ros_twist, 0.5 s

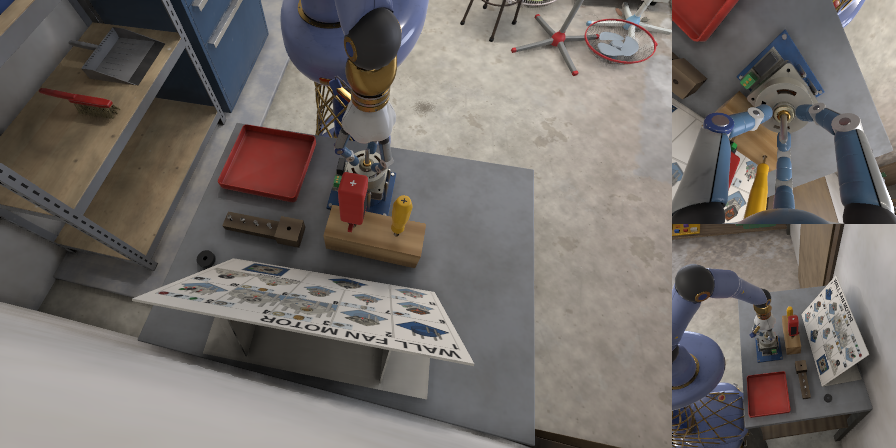R 424 157 131, 2 1 -100, -37 93 0, 32, tips 0 -24 147, 21 12 146, -20 12 147. Base. Camera 830 219 688, -41 -14 -90, -23 97 -5

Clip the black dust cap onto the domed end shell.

twist: {linear: {x: 0.000, y: -0.001, z: 0.005}, angular: {x: 0.00, y: 0.00, z: 0.00}}
gripper: {position: 0.031}
thumb: {thumb_x: 0.000, thumb_y: 0.000, thumb_z: 0.000}
index: {index_x: 0.000, index_y: 0.000, index_z: 0.000}
middle: {middle_x: 0.000, middle_y: 0.000, middle_z: 0.000}
cmd_vel: {linear: {x: 0.000, y: 0.000}, angular: {z: 0.000}}
